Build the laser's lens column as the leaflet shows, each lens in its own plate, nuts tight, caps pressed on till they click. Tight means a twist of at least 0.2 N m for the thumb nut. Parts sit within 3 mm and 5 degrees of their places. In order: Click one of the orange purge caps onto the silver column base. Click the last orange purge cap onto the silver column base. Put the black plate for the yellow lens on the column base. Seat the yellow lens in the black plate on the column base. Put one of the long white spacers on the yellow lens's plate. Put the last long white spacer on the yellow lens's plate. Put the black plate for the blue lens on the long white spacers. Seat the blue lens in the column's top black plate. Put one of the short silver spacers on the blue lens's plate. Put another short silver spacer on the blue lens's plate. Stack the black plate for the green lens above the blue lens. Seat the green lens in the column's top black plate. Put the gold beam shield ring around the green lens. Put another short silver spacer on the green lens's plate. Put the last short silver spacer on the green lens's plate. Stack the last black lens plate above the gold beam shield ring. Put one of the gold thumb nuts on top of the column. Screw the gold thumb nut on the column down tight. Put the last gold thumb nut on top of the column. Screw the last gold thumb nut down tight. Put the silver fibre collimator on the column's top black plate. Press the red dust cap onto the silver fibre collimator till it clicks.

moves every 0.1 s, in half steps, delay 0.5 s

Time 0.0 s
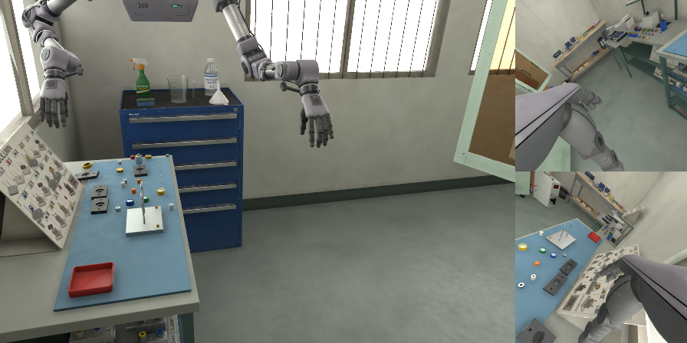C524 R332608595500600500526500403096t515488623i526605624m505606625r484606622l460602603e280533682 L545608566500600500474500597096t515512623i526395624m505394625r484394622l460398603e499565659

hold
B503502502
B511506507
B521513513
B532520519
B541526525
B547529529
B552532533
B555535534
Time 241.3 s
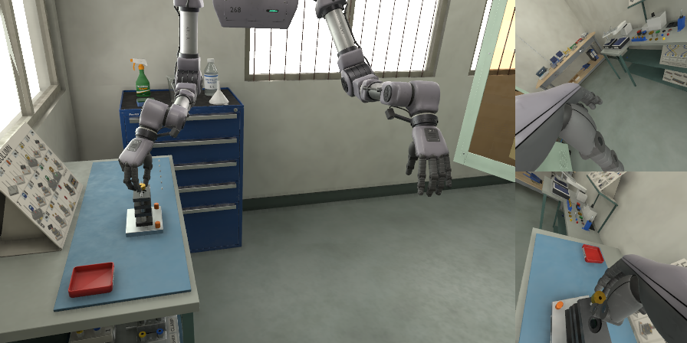C524 R417634523501600499457500410019t515529624i522563625m505563625r488543556l472540551e439578625 L605607486500600500499500600096t515512623i526395624m505394625r484394622l460398603e585564588

R498508501
R500508500
R500510500
R500510500
R500510500
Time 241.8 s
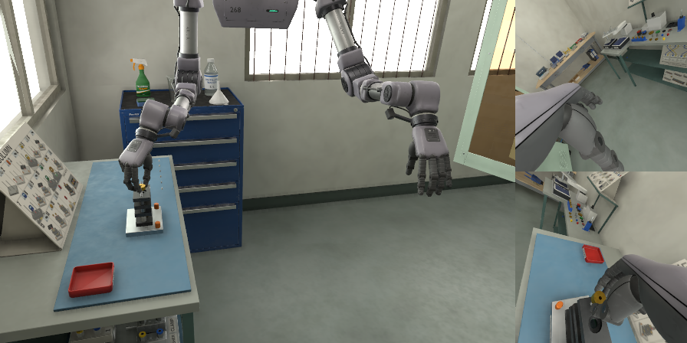C524 R417635523501600499458499409019t515529624i522563625m505563625r488543556l472540551e439578625 L605607486500600500499500600096t515512623i526395624m505394625r484394622l460398603e585564588

R500508500
R500508500
R500510500
R500510500
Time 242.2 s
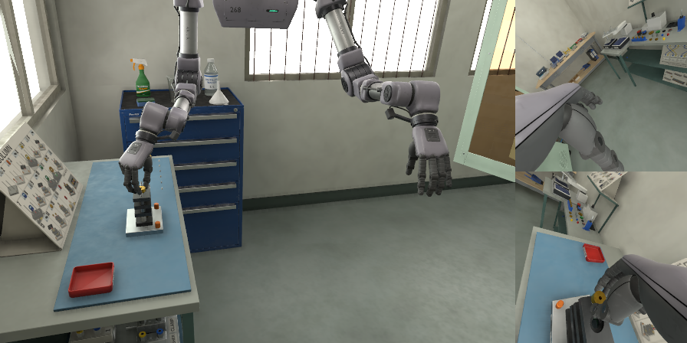C524 R417637523501600499458499409019t515529624i522563625m505563625r488543556l472540551e439578625 L605607486500600500499500600096t515512623i526395624m505394625r484394622l460398603e585564588

R500506500
R500500500
hold
R500500500
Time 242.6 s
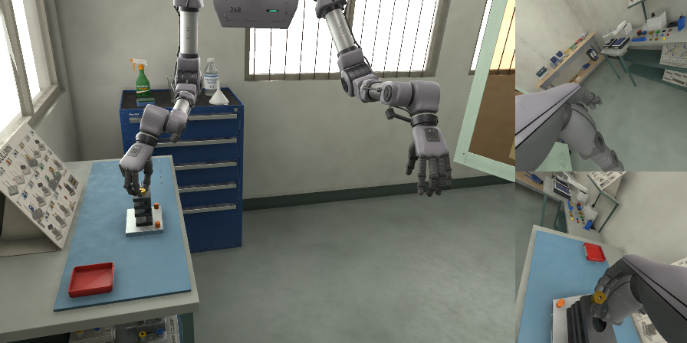C524 R417639523501600499458499409019t515529624i522563625m505563625r488543556l472540551e439578625 L605607486500600500499500600096t515512623i526395624m505394625r484394622l460398603e585564588

hold
hold
hold
R499500498500512500500t502517496m500493498
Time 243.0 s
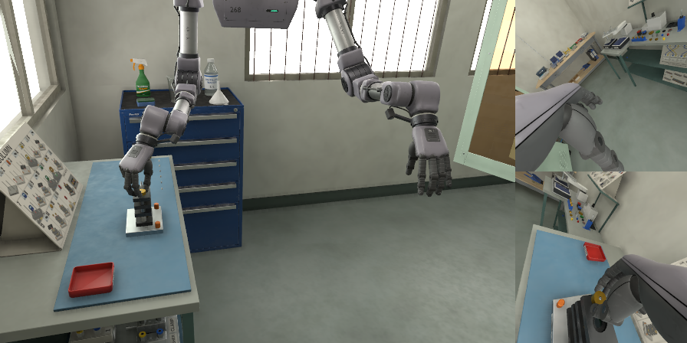C524 R417639523501600499458499409019t515529624i522562625m505563625r488543556l472540551e439578625 L605607486500600500499500600096t515512623i526395624m505394625r484394622l460398603e585564588

R497500499501528502500t502516496i499493498
R497500499504560502500t502515496m500494498
R497502499503588501500t502513497i500494499m500495498
R499502498501604502500t501512497i500495498m500496498
R500500500501604502500t501510498i500496499m500497499
R500500500501606502500t501509498i500497499
R498502501501606502500r500500501l500500501
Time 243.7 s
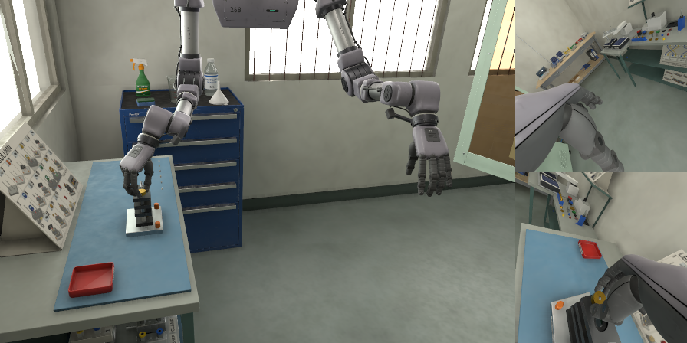C524 R417639523500600500432500427019t515528625i522562625m505562625r488543556l472540551e443578622 L606607486500600500499500600096t515512623i526395624m505394625r484394622l460398603e585564588

R498502501500606500500t502509498
R500500500502606499500
R500500500502606499500t502508498
R500500500502606499500
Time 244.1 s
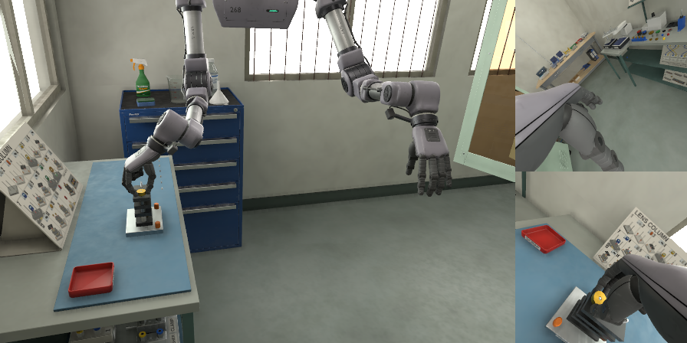C524 R416639523500600500401500486020t515528625i522563625m505563625r488543556l472540551e450576607 L605607486500600500499500600096t515512623i526395624m505394625r484394622l460398603e585564588

R501500502502608499500
R501500502502598496500t502509498i500495499
R500500500502564496500t502510498m500495498
hold
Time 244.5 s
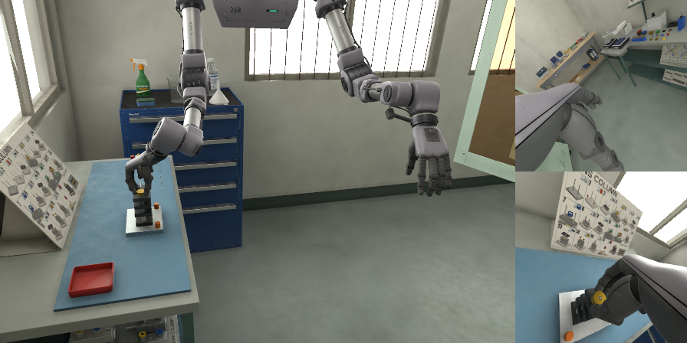C524 R416639523499600499425500567020t515528625i522563625m505563625r488543556l472540552e449570586 L605607486500600500499500600096t515512623i526395624m505394625r484394622l460398603e585564588

R503500501l500500499
Rt502509498r500500499
Rt501508498m500496498
Rt501506499i500497499m500497499r500499500
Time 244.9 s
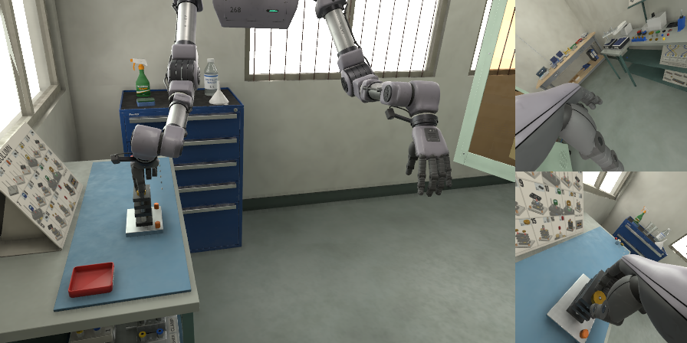C524 R416639523499600500473500596020t515528625i522563625m505563625r488543556l472540552e443561570 L605607486500600500499500600096t515512623i526395624m505394625r484394622l460398603e585564588

R500500500500490500500t500502500i500499500m500499500r500500501
R500500500500474500500t499500500i500501500m500501500
R502500499500440500500t500499500
R502500499500412500500i500501500m500501500
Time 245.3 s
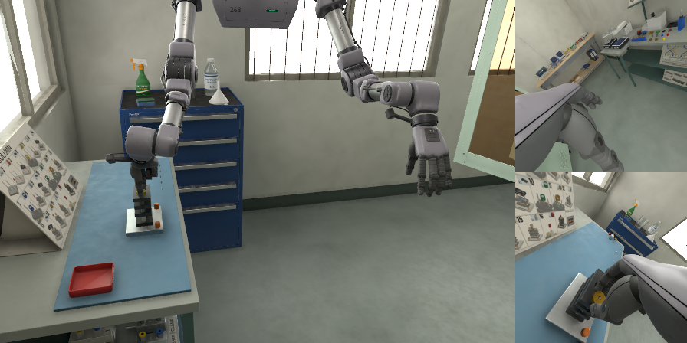C524 R416639523500600500473500596020t516528625i522563626m505563625r488543556l472540551e442560570 L605607486500600500499500600096t515512623i526395624m505394625r484394622l460398603e585564588

R500500500500396500500t500499500i500501500m500501500
R500498500498392501500t500497500i500503500m500503500
R500498500498390501500t500494500i501507500m500507500r500499502l500499503
R500500500498394501500r500499505l500499504
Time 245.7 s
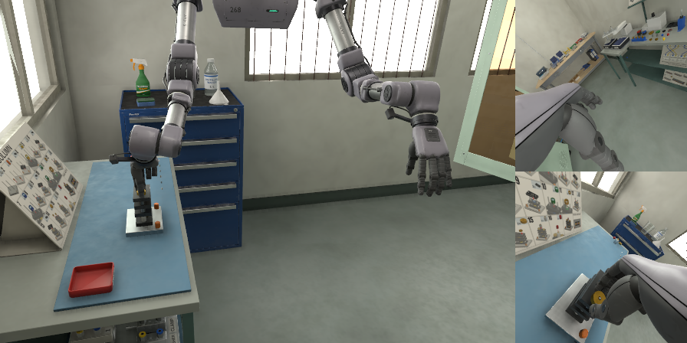C524 R416639523500600501445500584023t515527625i522565626m505565625r488543557l472540551e445563574 L605607486500600500499500600096t515512623i526395624m505394625r484394622l460398603e585564588

R500498500498394501500t500497500r500499505l500499504
R500498500498392501500r500499505l500499505
R500498500497392499500r500499504l500499504
R500498500497392499500r500499504l500499504
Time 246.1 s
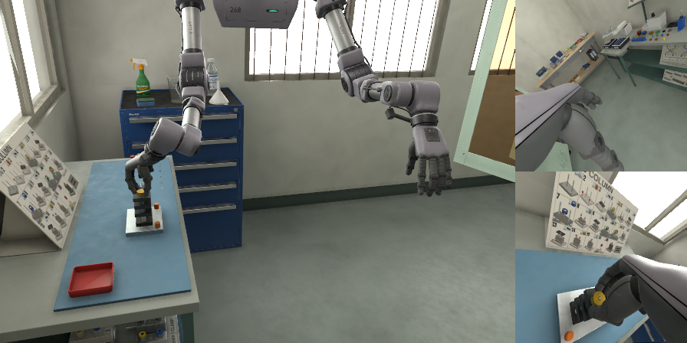C524 R416639523500600501405500530029t515524625i522568626m505568625r488543557l472540551e450573594 L605607486500600500499500600096t515512623i526395624m505394625r484394622l460398603e585564588

R498498501497392499500
R500498500497392499500
R499498498499392498500
R500498500499390498500
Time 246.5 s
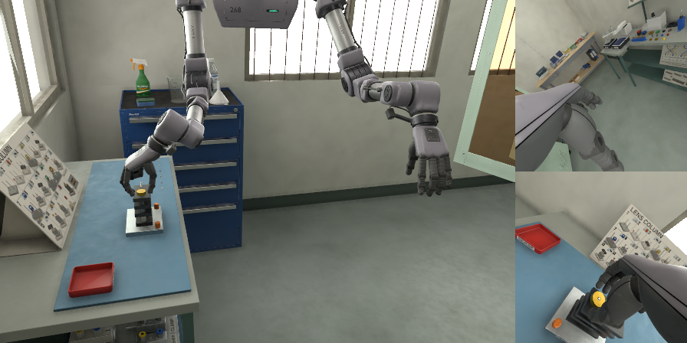C524 R417638522500600501411500455036t515521625i523572626m505572626r489541563l473538557e449578614 L605607486500600500499500600096t515512623i526395624m505394625r484394622l460398603e585564588

R500498500498392497500
R500498500498392497500
R499498498499390498500
R499496498501392497500
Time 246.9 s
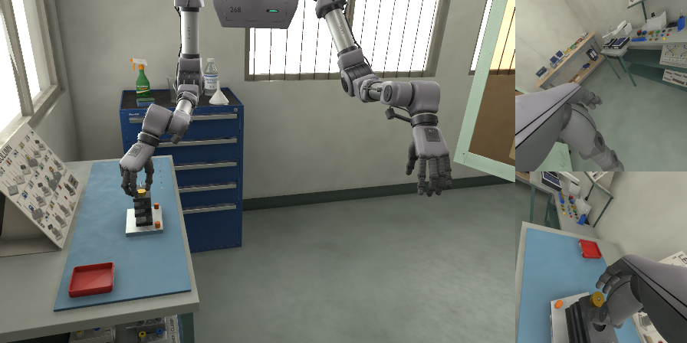C524 R417638523499600501478501402036t515521625i523572626m505572626r489540566l473538559e437578625 L605607486500600500499500600096t515512623i526395624m505394625r484394622l460398603e585564588

R500498500501392497500
R500500500500394496500
R499500498502394496500
R499498498502390496500
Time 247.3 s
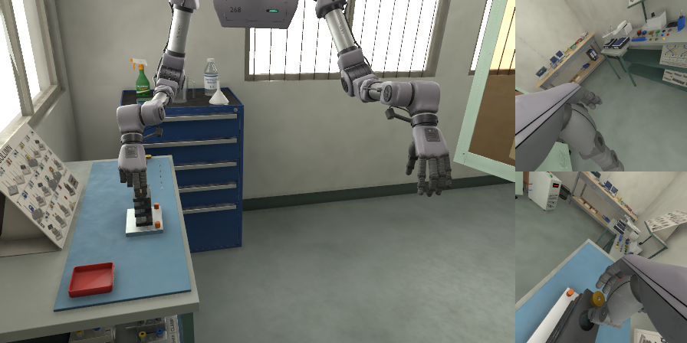C524 R417638523498600500545501411036t515521625i523572626m505572626r489541566l473538559e418575622 L605607486500600500499500600096t515512623i526395624m505394625r484394622l460398603e585564588

R501498497501392497500
R500500500502390499500
R502500499503390501500
R502500499503390501500
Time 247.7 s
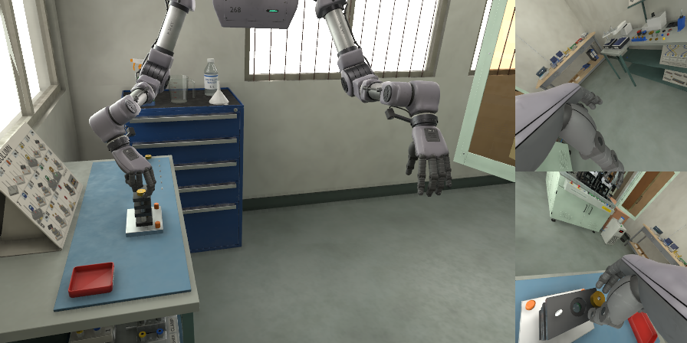C524 R416639523499600499595501468036t515521625i523572626m505572626r489541566l473538559e411570603 L605607486500600500499500600096t515512623i526395624m505394625r484394622l460398603e585564588

R501500502503394501500
R501498502503400501500
R502498499503436501500
R502498499
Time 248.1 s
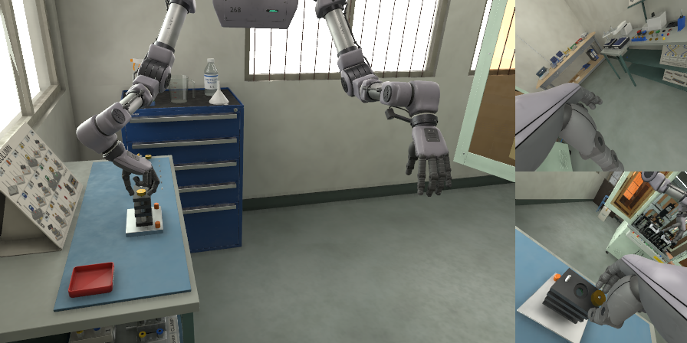C524 R416639523500600499585500553036t515521625i523572626m505572626r489541566l473538559e420563579 L605607486500600500499500600096t515512623i526395624m505394625r484394622l460398603e585564588

hold
R501500502501500502500
Rt500504500i500496500m500498500
R500500500499504503500t500507500i499493500m500494500
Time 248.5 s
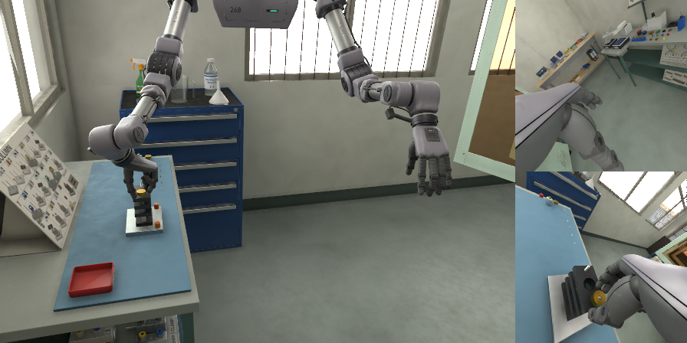C524 R417639523502600500544500590036t515521625i523572626m505572626r489541566l473538559e431555565 L606607486500600500499500600096t515512623i526395624m505394625r484394622l460398603e585564588

R500500500499510503500t500507500
R500500500501514502500t500507499i499494499m500494499
R500500500500516500500t500504499m500499499
R500500500500518500500t501512496i500494498m500496498r500500498l500500499
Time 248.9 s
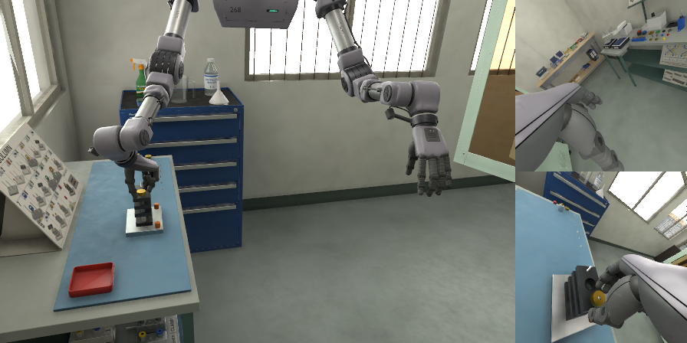C524 R417639523500600500542499591033t515523625i523571626m505571626r489541566l473538559e432555565 L605607486500600500499500600096t515512623i526395624m505394625r484394622l460398603e585564588

R499500503500526500500t502518494i499491497m500494497r500500497l500500497
R500500500500556500500t503523492i499489497m500491497
R501500502500586500500t504526490i499486495m500491496r500500497
R499500503500600500500t504527490r500500497l500500498
